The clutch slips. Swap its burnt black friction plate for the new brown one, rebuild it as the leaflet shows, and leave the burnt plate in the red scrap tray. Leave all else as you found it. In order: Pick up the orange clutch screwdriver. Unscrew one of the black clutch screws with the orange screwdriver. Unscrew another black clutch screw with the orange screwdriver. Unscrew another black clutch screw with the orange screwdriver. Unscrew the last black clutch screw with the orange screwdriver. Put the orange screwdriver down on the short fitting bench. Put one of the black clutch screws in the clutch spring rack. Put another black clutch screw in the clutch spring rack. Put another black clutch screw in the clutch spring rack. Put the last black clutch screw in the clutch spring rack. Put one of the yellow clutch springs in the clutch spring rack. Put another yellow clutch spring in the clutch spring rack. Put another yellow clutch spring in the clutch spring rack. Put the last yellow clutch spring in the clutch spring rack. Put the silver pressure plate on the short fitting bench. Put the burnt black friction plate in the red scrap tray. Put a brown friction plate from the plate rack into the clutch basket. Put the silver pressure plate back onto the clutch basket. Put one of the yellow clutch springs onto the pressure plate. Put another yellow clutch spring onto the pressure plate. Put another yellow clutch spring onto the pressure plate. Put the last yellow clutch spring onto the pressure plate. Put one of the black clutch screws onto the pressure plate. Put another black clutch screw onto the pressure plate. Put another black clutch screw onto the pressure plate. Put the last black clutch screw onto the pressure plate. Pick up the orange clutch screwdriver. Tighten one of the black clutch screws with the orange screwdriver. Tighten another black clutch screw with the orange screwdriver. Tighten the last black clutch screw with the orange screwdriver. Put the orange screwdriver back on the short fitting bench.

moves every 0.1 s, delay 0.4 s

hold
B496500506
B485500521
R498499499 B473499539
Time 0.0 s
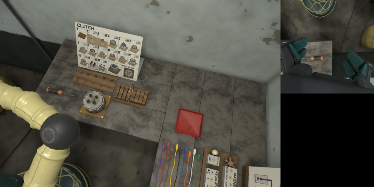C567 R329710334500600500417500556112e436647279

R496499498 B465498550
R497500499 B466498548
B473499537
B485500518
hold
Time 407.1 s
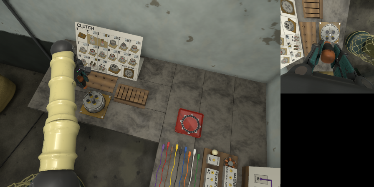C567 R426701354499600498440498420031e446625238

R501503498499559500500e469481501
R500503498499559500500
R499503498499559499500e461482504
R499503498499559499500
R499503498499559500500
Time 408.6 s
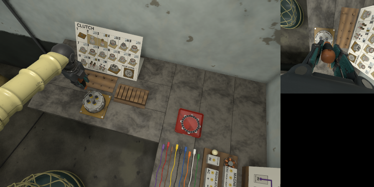C567 R427701353500600502546498589031e393601243

R499499500500442501500
R500500500500443501500
R500500501500443501500e538519497
R499499501500443500500
R499499500500442500500e533520499
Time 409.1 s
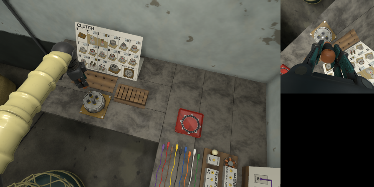C567 R427699353499600501456499590031e414605239

R498500500500442500500
R498501500500442501500
R498500500500442501500e527521502
R499500500500442500500
R499500499500442500500e522521502
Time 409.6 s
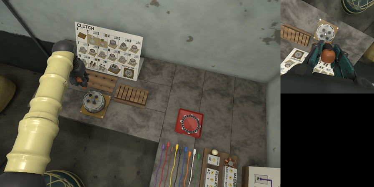C567 R427699353498600499400498504031e434615237

R498500499500442500500
R499500499500443500500
R499500499500444500500e518519502
R499500499500445500500
R500501499499445500500
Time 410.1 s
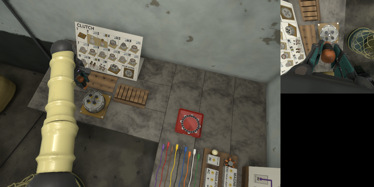C567 R426699353500600498451498413031e448626237

R500500499499445501500e515518502
R499500499500445501500
R500502500500455500500e513516501
R499506501500477500500
R499508501
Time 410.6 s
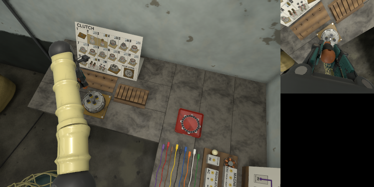C567 R426699353502600498552497414031e456635238

hold
hold
hold
hold
R499504501499523499500
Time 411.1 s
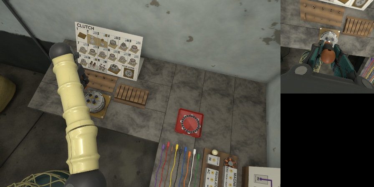C567 R426701353502600500592498460031e462642238

R499504501499546499500e487486503
R499504501499555499500e485484502
R499503501499556500500e484484502
R500503501499556500500
R500503502499556500500e483483502
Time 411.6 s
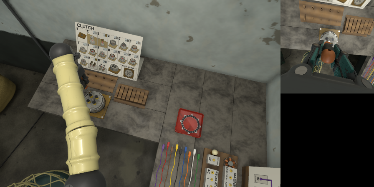C567 R426701353502600501590499457031e461640238

R500503502499558499500
R501503502499559499500e481482501
R501503501500559499500
R502503501500559499500
R502503500500560499500e477481500
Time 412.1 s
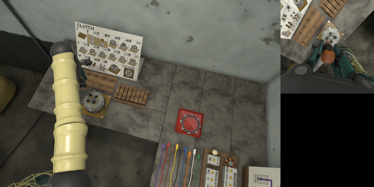C567 R426701353501600498511498401031e453632238

R502503500499560499500
R502503500499559499500
R502503499499560499500e471479501
R501503498499560499500
R501503498499559499500
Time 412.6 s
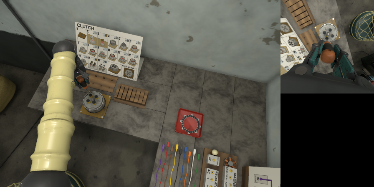C567 R427701354498600498412497453031e442622238

R501503498499559499500e462482504
R500503498499560499500
R500503498499560499500
R499503498498559499500e453486509
R499503498498559499500
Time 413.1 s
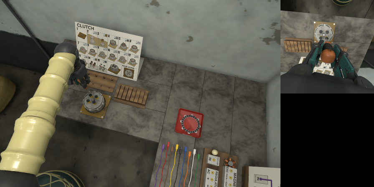C567 R427701354496600501417496556031e427611237

R499503498498559499500e450492513
R500500498498542499500
R500495499498518499500
R501494500499488499500
R501495501500461500500
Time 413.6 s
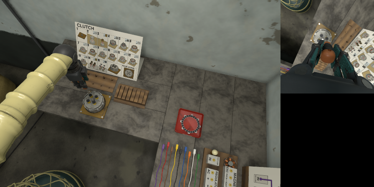C567 R427701353498600503511497599031e405602240

R501498502500446501500e547508490
R501500502500442501500
R501500501500442501500
R499499501500442501500e543516494
R499499501500442500500
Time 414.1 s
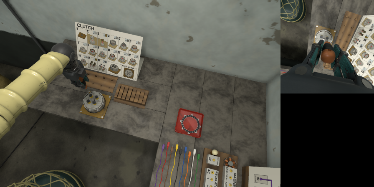C567 R427699352500600502521498598031e401602241

R500500501500443500500e537519497
R499500501500442501500
R498500500500442501500
R498500500500442501500e529520500
R498500500500442500500
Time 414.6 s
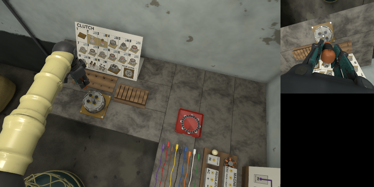C567 R427699353498600500423498563031e424609238

R499500500500442500500e525520501
R499500500500442500500
R499500499500442501500
R499500498500443501500e521520501
R499500499500444500500
